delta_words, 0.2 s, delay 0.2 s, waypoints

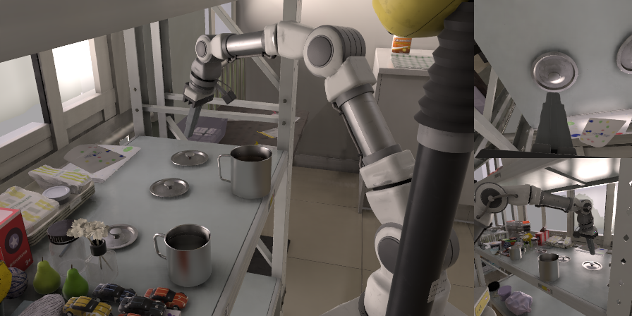R -129 403 1054, -29 94 19, -54 0 -84, 0. Camera 485, 0 41 91, 100 0 0

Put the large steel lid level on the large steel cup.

R right 1 down 6 near 1 cw 10 open 39
